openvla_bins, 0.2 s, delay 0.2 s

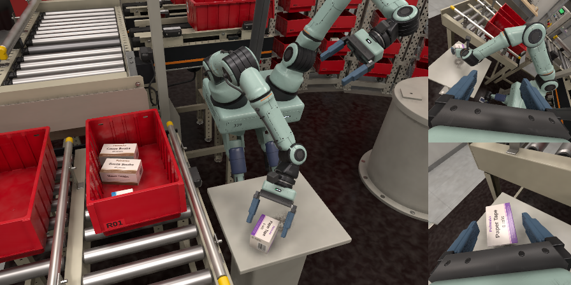R 152 241 893, -36 92 -12, -87 -29 39, 94. L 355 -219 907, -81 55 18, -44 -79 43, 94. Camera 787, 0 -80 -60

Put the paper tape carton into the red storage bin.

128 129 128 128 128 128 255 128 128 128 128 128 128 255
